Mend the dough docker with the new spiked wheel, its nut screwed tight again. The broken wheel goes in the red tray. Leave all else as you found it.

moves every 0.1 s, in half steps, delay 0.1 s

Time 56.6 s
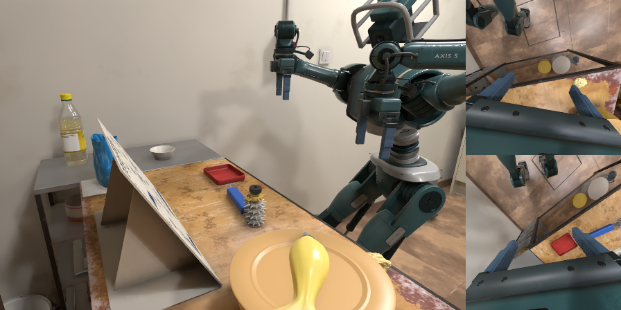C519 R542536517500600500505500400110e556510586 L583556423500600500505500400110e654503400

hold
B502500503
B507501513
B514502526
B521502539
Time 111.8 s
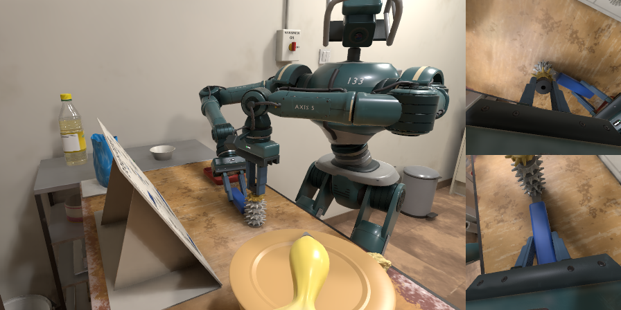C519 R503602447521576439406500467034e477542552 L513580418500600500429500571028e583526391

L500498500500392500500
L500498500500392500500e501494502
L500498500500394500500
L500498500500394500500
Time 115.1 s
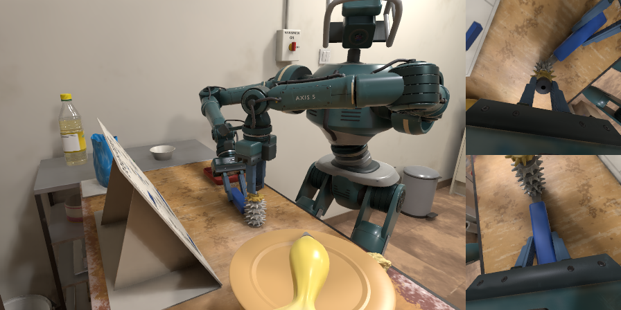C519 R503602447521576439406500467034e477542552 L513579418500600501562499579028e583515393

L500488500
L500486500
L500484500
L500480500
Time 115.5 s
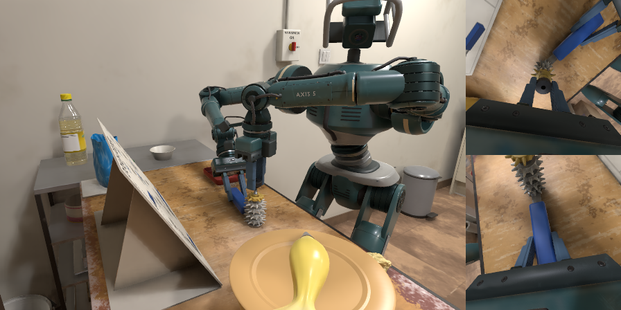C519 R503602447521576439406500467034e477542552 L513577418500600501562499579028e584514393

L500476500
L500472500
L500474500
L500476500
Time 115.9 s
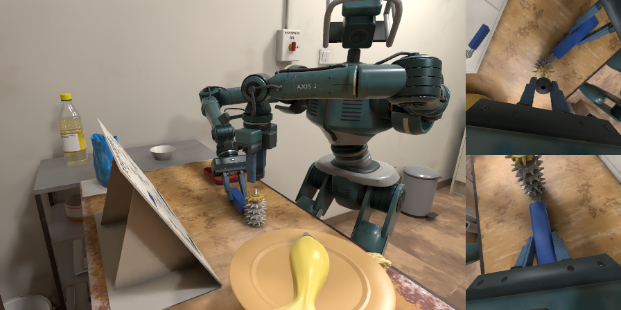C519 R503602447521576439406500467034e477542552 L513571418500600501562500579028e584512394

L500480500
L500484500
L500488500
L500492500
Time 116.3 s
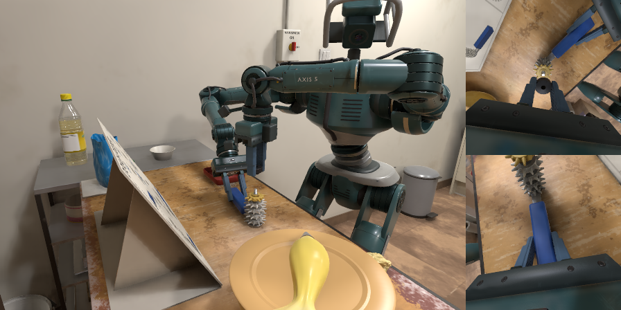C519 R503602447521576439406500467034e477542552 L513568418500600501562499579028e584510394

L500494500
hold
hold
hold
R500500500500500500540
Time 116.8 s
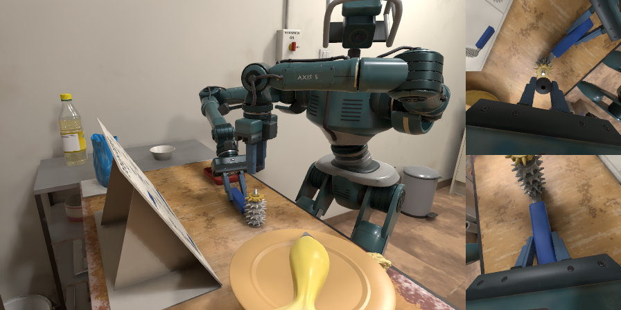C519 R503602447521576439406500467034e477542552 L513567418500600501562499579028e584510394

R500500500500500500540
R500500500500500500540
hold
hold
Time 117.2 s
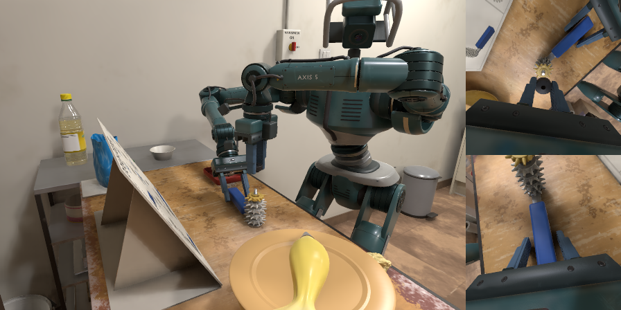C519 R503602447521576439406500467057e477542552 L513567418500600501562500579028e584510394

hold
hold
hold
R500498500 L503500498
R500496500 L505500497
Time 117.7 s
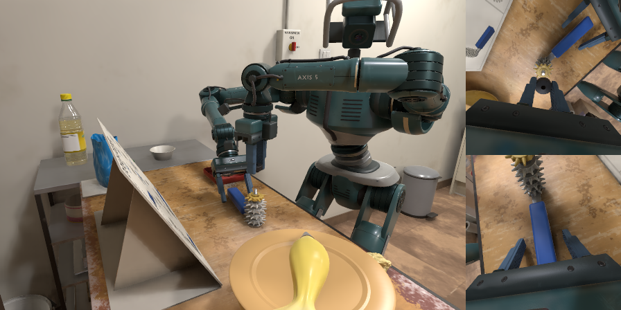C519 R503602447521576439406500467074e477542552 L513567417500600501562499579028e584510394

R500492500503500501500 L510498494
R498486501505500501500 L518498487
R499478498506500503500 L527498482
R499472498508500502500 L534500475e534492480
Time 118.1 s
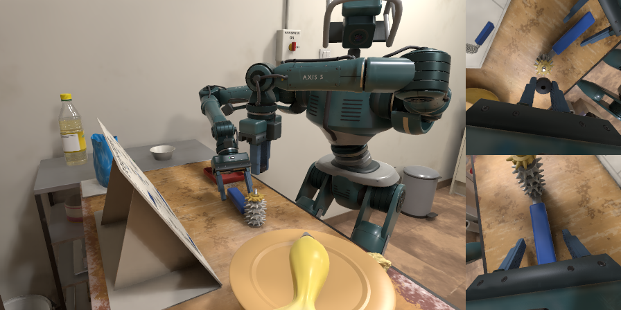C519 R502599447520578441406500467074e476541552 L517567415500600501562500579028e588510391

R502466499511500503500 L543498470
R500462500512500505500 L550498463
R502462499515500505500 L556498460
R503464498516500507500 L556498460
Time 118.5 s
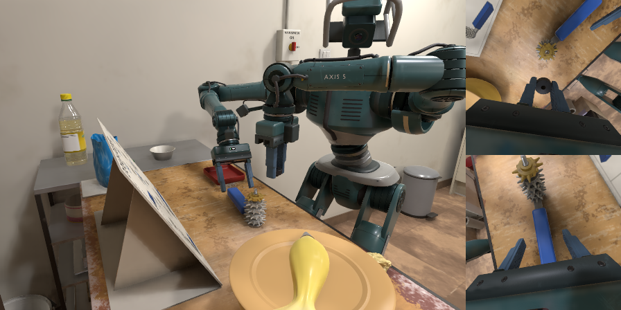C519 R502592447518584448406500467074e476536548 L527567408500600501562500579028e598509386

R502466496517500506500 L556498460
R502472496516500504500 L556498460
R502474492516500504500 L553498460e558498484
R504476486516500507500e499470454 L551498461e531494493
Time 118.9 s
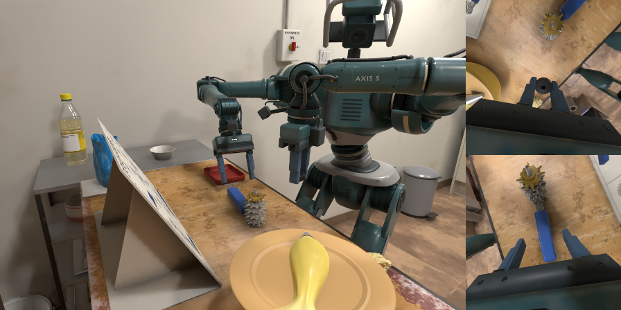C519 R503585446515590459405500467074e475531541 L538566399500600501562500579028e611510381

R507476480516500507500 L552498462
R507478473517500506500 L557498462
R511480468519500505500 L557498459
R511480463518500508500 L555498459
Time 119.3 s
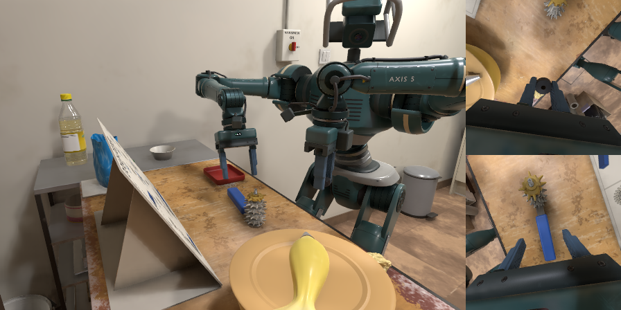C519 R505581441511595470406501467074e476526529 L549566391500600501562500579028e623511379

R513480460518500508500 L553498460
R518480455517500506500 L555498463
R519482449517500506500 L557498462
R519484445518500508500 L557498462
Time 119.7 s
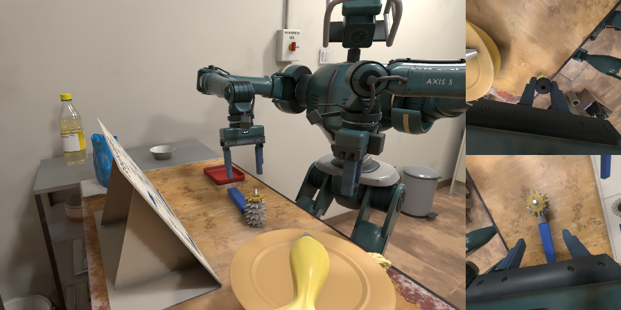C519 R508576432506598483406500467074e480521512 L561565383500600501562500579028e636514378

R520486447518500508500 L552498462
R518490452517500506500 L545498466
R513494460515500505500 L536498474
R510496466509500504500 L527498479
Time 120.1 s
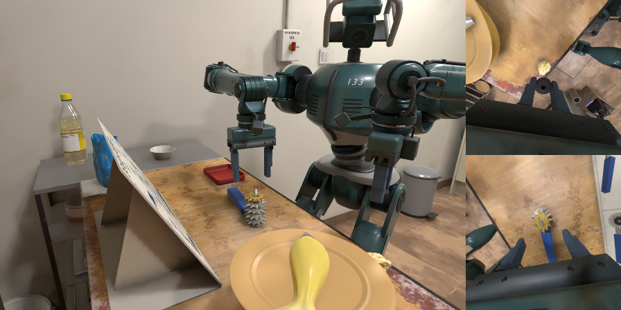C519 R511574421502600496406501467074e489518496 L570565376500600501562500579028e645516379

R508498474506500503500 L520500483
R506500483504500502500 L514500489
R503500489 L507500496e506494503
L503498501
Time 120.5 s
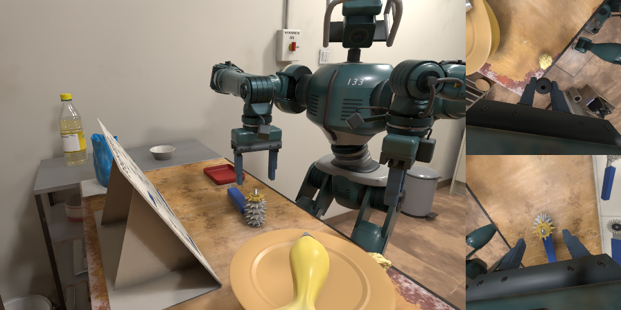C519 R513574417500600500405500467074e493518490 L574565374500600501562499579028e648517379

R502500499500500500500
L500500500
hold
hold
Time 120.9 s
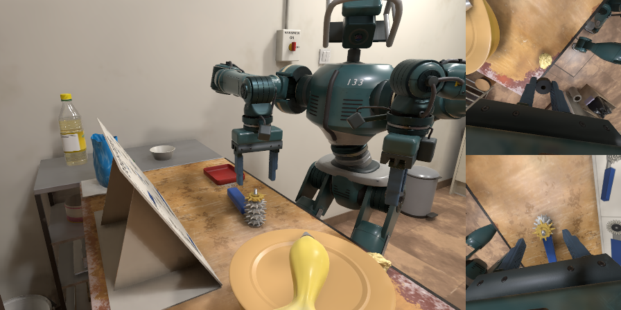C519 R513574417500600500405500467074e493518490 L574565374500600501562500579028e648516380

R498504501
R498508501
R499516503
R501520502
R501522502
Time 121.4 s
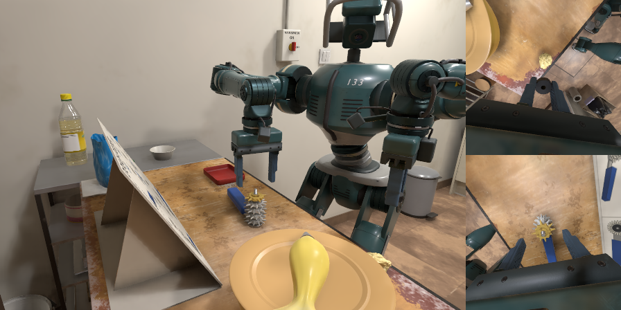C519 R513576418500600500406500467074e493520490 L574565374500600501562499579028e648516380

R501522502
R498522501
R498522501
R500522500
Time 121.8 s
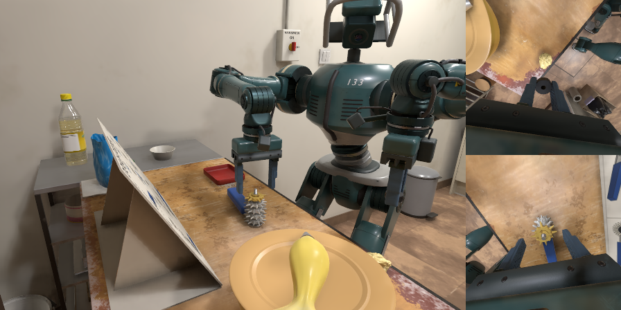C519 R513580418500600500406500467074e492521490 L574565374500600501562499579028e648516380

R503522501
R503520501
R500516500
R500512500
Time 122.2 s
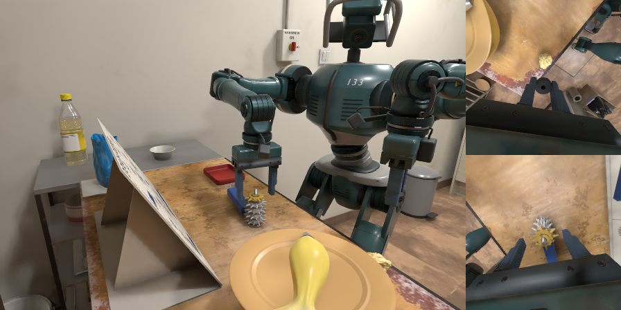C519 R513585418500600500406500467074e492524490 L574565374500600501562499579028e648516380

R500506500
hold
hold
R500500500500500500495
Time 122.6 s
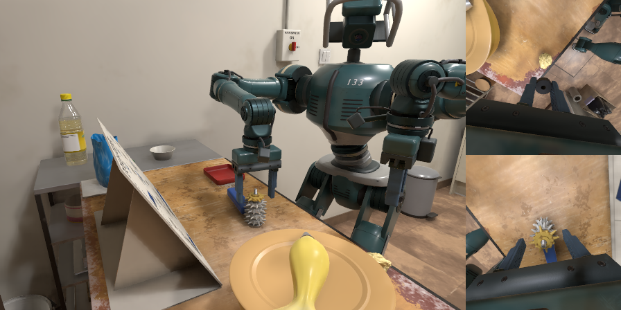C519 R513586418500600500406500467074e492524490 L574565374500600501562499579028e648516380

hold
R500500500500500500495
hold
R500500500500500500495
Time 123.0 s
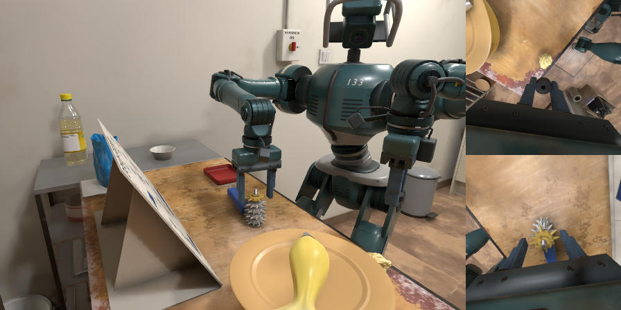C519 R513586418500600500406500467066e492524490 L574565374500600501562499579028e648516380

hold
R500500500500500500495
hold
R500500500500500500495
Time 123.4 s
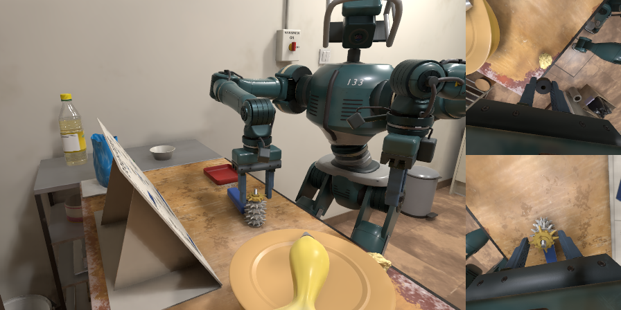C519 R513586418500600500406500467057e492524490 L574565374500600501562499579028e648516380

hold
R500500500500500500495
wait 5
R500498500
R500496500
R498494501
R498492501
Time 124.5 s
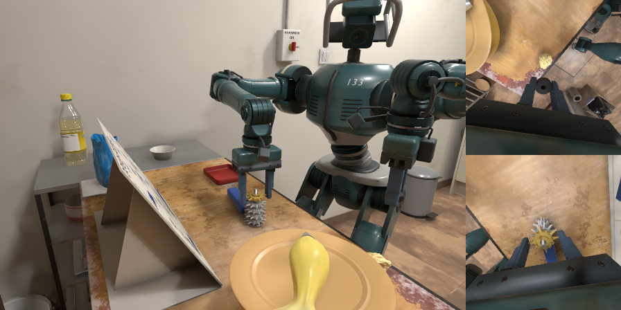C519 R513586418500600500406500467057e492524490 L574565374500600501562499579028e648516380

R500490500
R500488500
R500484500
R500482500
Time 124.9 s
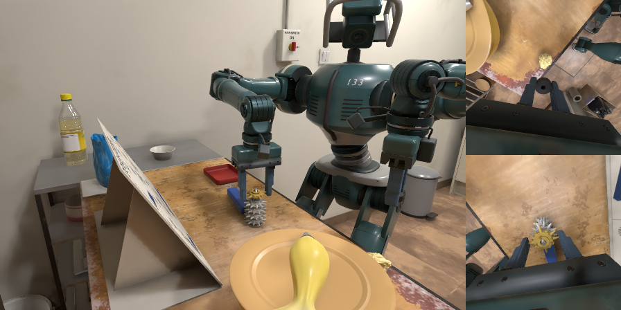C519 R513584418500600500406500467057e492523490 L574565374500600501562499579028e648516380

R500480500
R500480500
R499480498
R500480500
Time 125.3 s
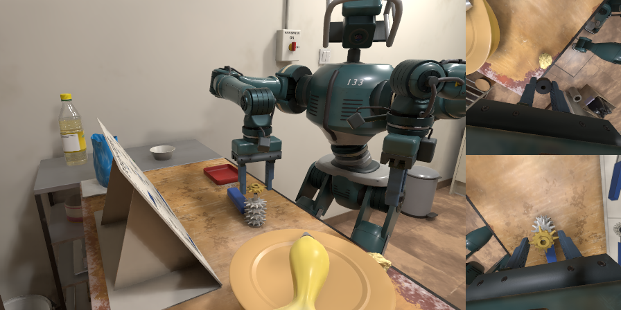C519 R513580418500600500406500467057e492521490 L574565374500600501562499579028e648516380

R500482500
R500486500
R500490500
R500492500
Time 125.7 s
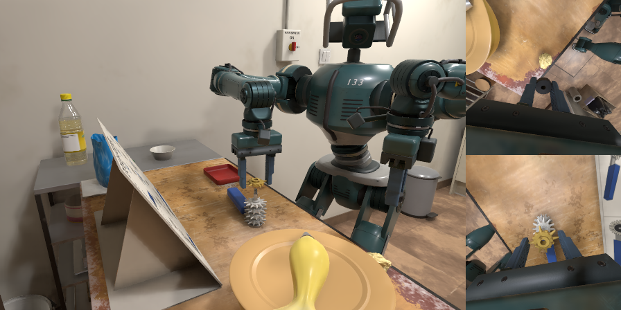C519 R513576418500600499405500467057e492519490 L574565374500600501562499579028e648516380

R500494500
R500496500
hold
hold
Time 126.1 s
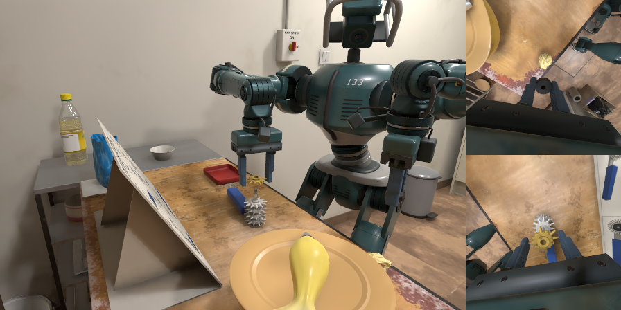C519 R513575418500600500406500467057e492519490 L574565374500600501562499579028e648516380

hold
R499500505
R497500511
R493500520500498500500
R492498526e485490523
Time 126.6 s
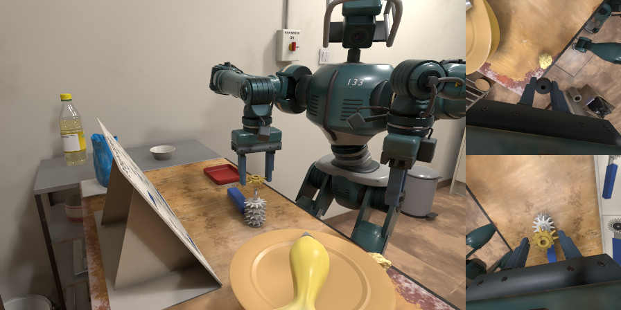C519 R512575419500600500406500467057e491519492 L574565374500600501562499579028e648516380

R491498536
R489498544
R485500553502498499500
R482500560502496499500
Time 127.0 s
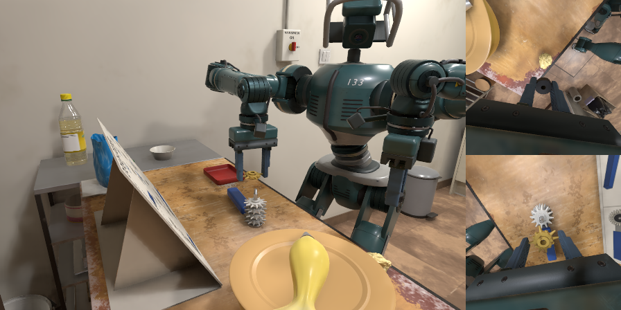C519 R510575427500600499406500466057e486517500 L574565374500600501562499579028e648516380

R481498569500496500500
R477498576500496500500
R477498579502496499500
R476500581502496499500
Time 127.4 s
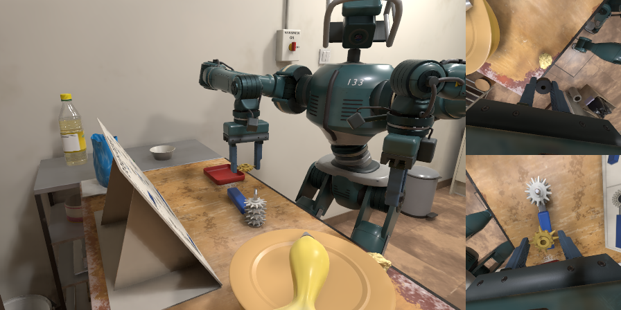C519 R506574442500600499407500463057e480517515 L574565374500600501562499579028e648516380

R476504589500496500500
R475512596500494500500
R472518598502494499500
R472522598503494501500e494510601
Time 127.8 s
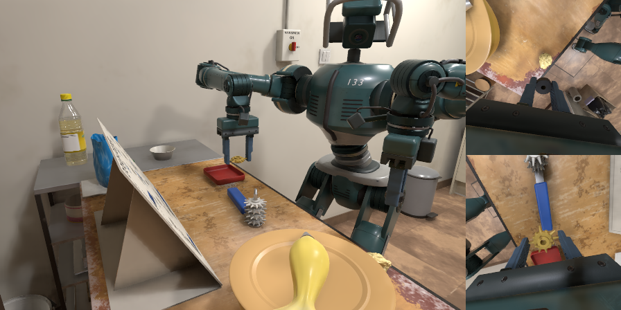C519 R501576461500600499408500460057e476519535 L574565374500600501562499579028e648516380

R472526595503494501500
R473528588500494500500
R474530582502496499500
R477530572502496499500
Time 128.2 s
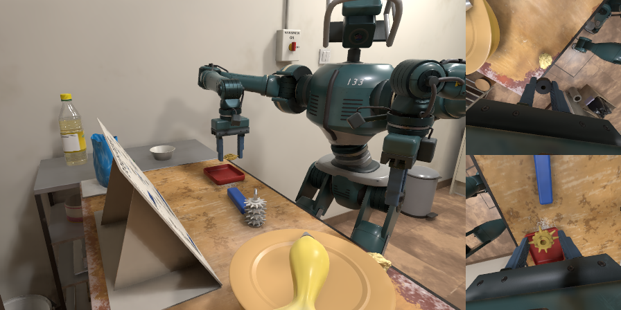C519 R495581480500600499410500456057e477523555 L574565374500600501562499579028e648516380

R482530557
R486532543500498500500
R492534533501498502500
R495536526
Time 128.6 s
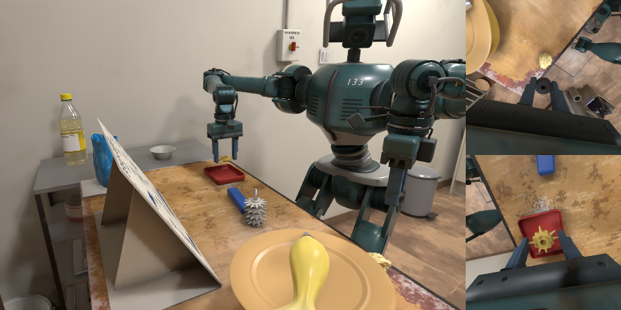C519 R492588491501600500411500455057e480527566 L574565374500600501562499579028e648516380

R495536519500498500500
R496538514
R498538508
R499534505
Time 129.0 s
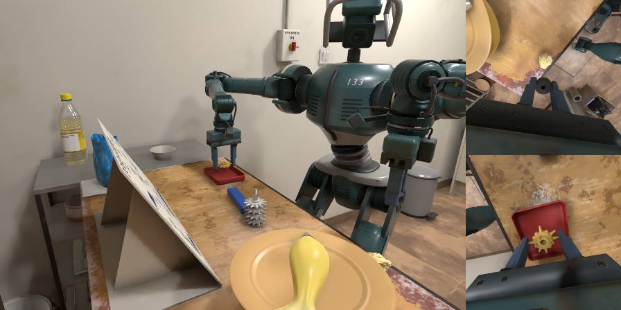C519 R491595495500600500411500454057e481529569 L574565374500600501562499579028e648516380

R498526504
R499520503
R498514501
R500510500
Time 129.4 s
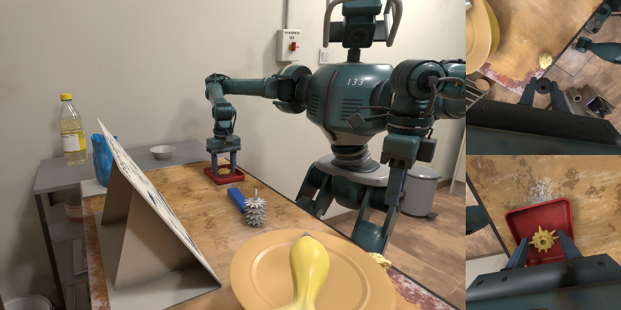C519 R491601496500600500411500453057e481531569 L574565374500600501562500579028e648516380

hold
hold
hold
R500500500500500500515
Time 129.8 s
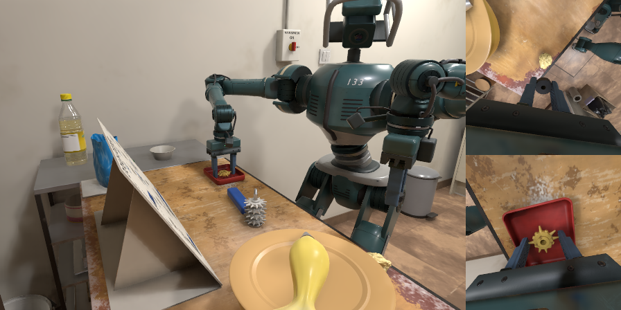C519 R491602496500600500411500454057e481532569 L574565374500600501562499579028e648516380

hold
hold
hold
R500496500
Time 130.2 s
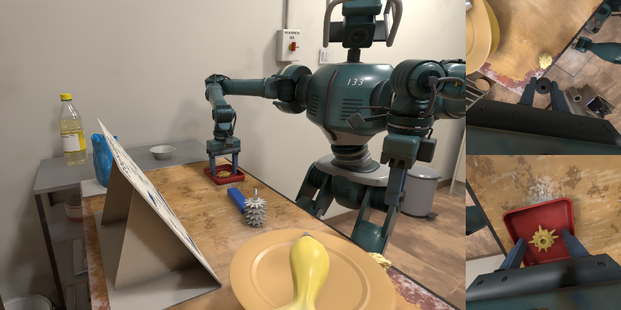C519 R491602496500600500411500454072e481532569 L574565374500600501562499579028e648516380

R500492500e499492498
R501484497
R502476499
R500468500500502500500
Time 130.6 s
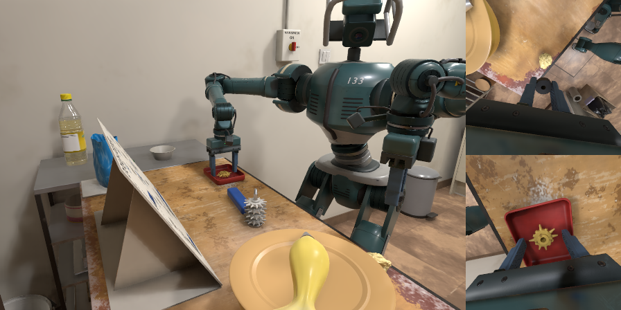C519 R491600496500600500411500454072e481530569 L574565374500600501562499579028e648516380

R498460501500504500500
R498458501500506500500
R497458499500508500500
R491460501500512500500
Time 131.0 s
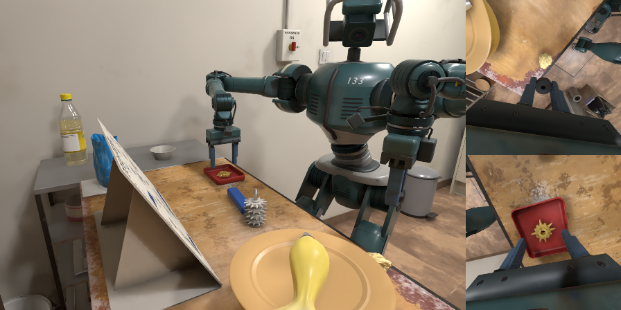C519 R490591496500600500410500457072e482528570 L574565374500600501562499579028e648516380

R480460502500516500500
R473460505500522500500
R465460507500526500500
R460462507500528500500
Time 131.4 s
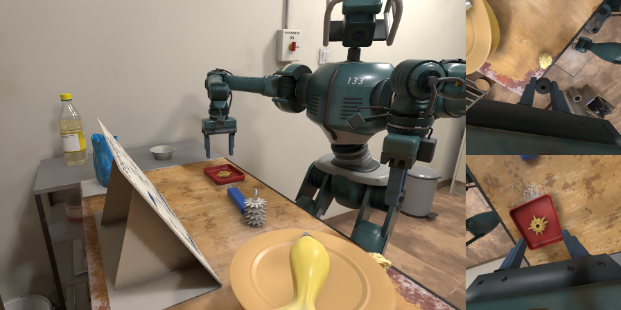C519 R485582497500600500404500471072e483526572 L574565374500600501562499579028e648516380

R459466506500530500500
R466474506500524500500
R477484504500516500500
R488492503500510500500
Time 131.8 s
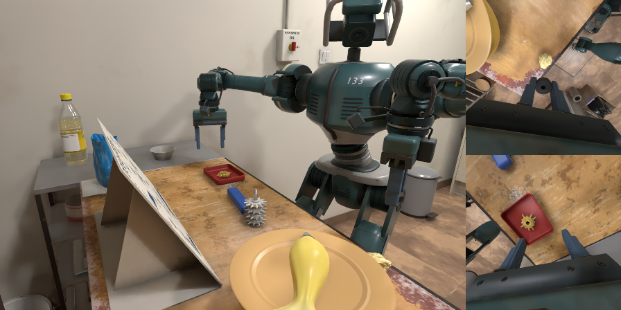C519 R478576498500600499401500488072e483525573 L574565374500600501562499579028e648516380

R493496500
hold
R500500500
hold
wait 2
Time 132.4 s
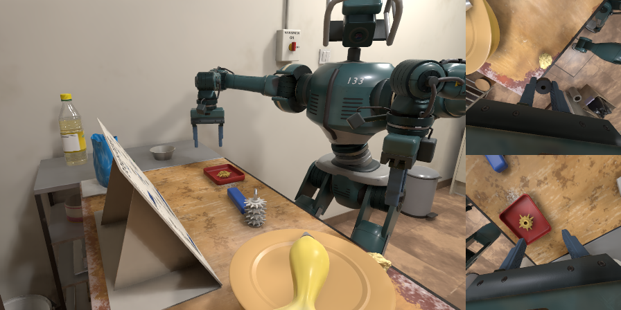C519 R477576498500600499400500490072e483525573 L574565374500600501562499579028e648516380

B499497502
B497493506
B494487510
B492482514
B490476519
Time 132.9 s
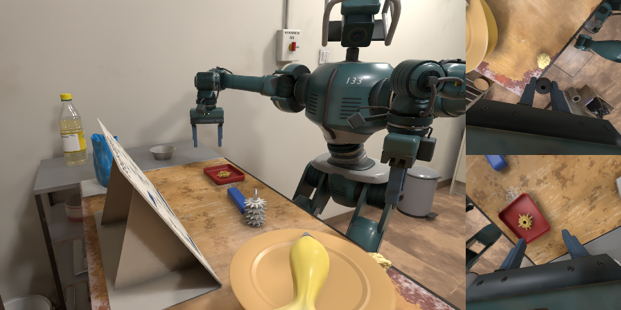C519 R476576499500600499401500488072e480525575 L575565377500600501560499580028e650516386

B489472523
B487469525
B486466527
B485464529
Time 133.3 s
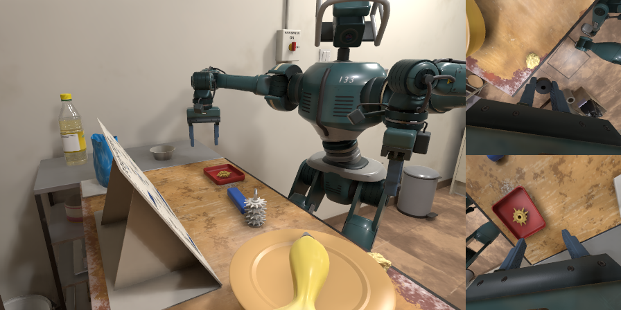C519 R473576502500600499402500482072e473525578 L578565386500600501556499583028e652516397

B485462530
B484461531
B484461531
B485463530
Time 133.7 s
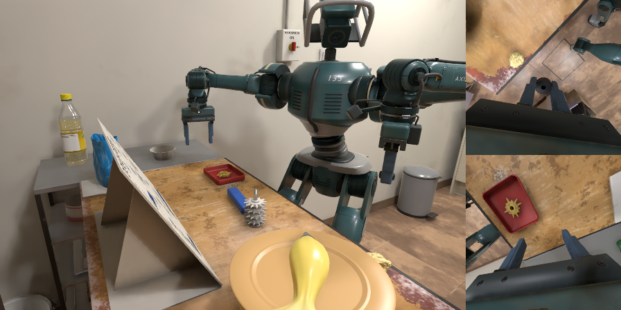C519 R467576508500600499404500473072e458525583 L583565402500600501547499588028e656516424

B486465529
B487467527
B488470524
B489474520
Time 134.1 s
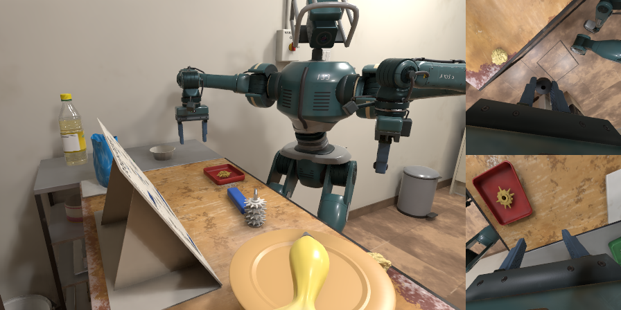C519 R461576511500600499406500465072e447525586 L586565416500600501540500592028e657516442

B491479517
B493484513
B496489509
B498495504
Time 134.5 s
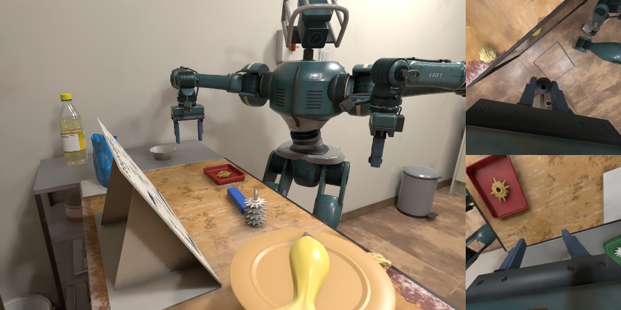C519 R458576514501600499408500461072e441525587 L587565424500600500536500593028e656516452

hold
hold
hold
hold
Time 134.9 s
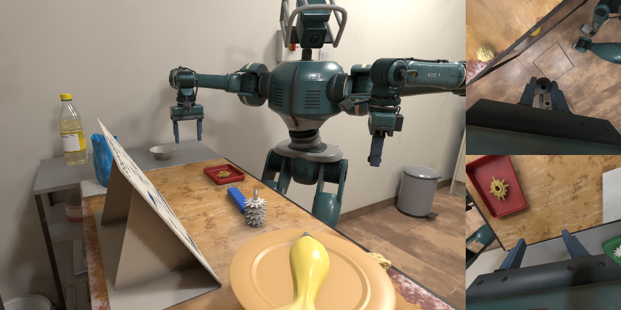C519 R458576514501600499408500460072e441525587 L587565424500600501535499594028e656516452

R496500500
R491500501500502500500
R481502504500504500500
R471504506500506500500
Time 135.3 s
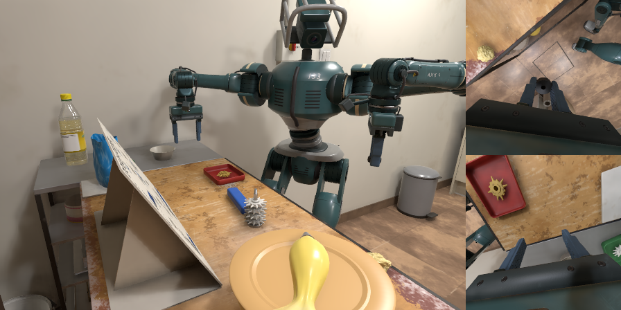C519 R456576514501600499408500462072e441525588 L587565424500600501535499594028e656516452

R457506507500508500500
R448508507500510500500
R438512509500510500500
R430514511500512500500
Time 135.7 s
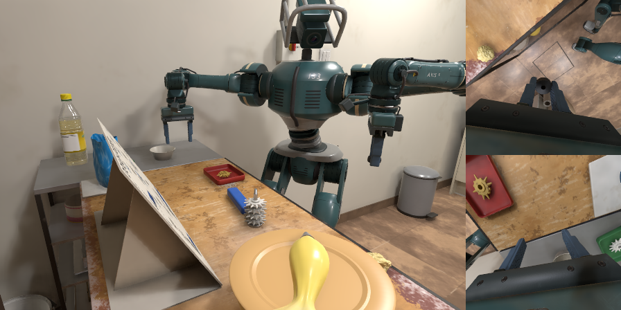C519 R446578515501600499405501468072e441527591 L587565424500600501535500594028e656516452

R425514511500514500500
R425514511500514500500
R426512513501512502500
R428510515501512502500
